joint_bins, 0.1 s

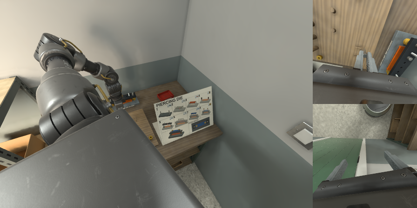R joints 120 43 -113 103 -84 21 147, 512 -342 438, 0 0 -100, 0 100 0, 110. L joints 13 93 -60 99 -43 -2 80, 246 642 137, 0 -1 -100, 26 97 -1, 11. Torso joints 939. Base. Head 52 48. Camera 99 62 803, 42 53 -74, 78 -62 0

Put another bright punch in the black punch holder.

128 128 128 128 128 128 128 255 133 122 135 106 116 137 113 0 128 128 128 128 128 128
